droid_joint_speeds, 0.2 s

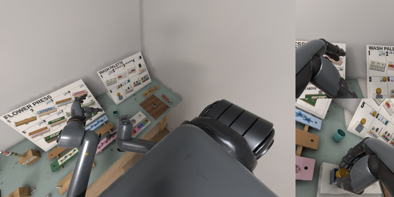R joints -12 12 -44 107 -33 -73 67, 425 -95 863, 2 0 -100, 94 -35 2, 19, tips 17 28 124, 25 64 125, 6 64 124, -14 43 57. L joints 2 16 -39 117 -20 -44 82, 548 -7 1073, 42 -64 -65, -91 -29 -30, 96, tips 17 13 122, 29 -106 123, 6 -107 125, -18 -107 121. Torso joints 788. Base. Camera 108 -47 1535, 48 -38 -79, -62 -78 0

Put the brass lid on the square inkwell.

[0.02, 0.02, 0.00, 0.00, 0.05, 0.00, -0.08, 0.81, -0.002, -0.045, 0.010, 0.000, 0.030, 0.005, 0.000, 0.025, 0.010, 0.000, 0.000, 0.000, 0.00, 0.00, 0.00, 0.00, 0.00, 0.00, 0.00, 0.00, 0.000, 0.000, 0.000, 0.000, 0.000, 0.000, 0.000, 0.000, 0.000, 0.000, 0.000, 0.000, 0.000, 0.000, 0.000, 0.00]
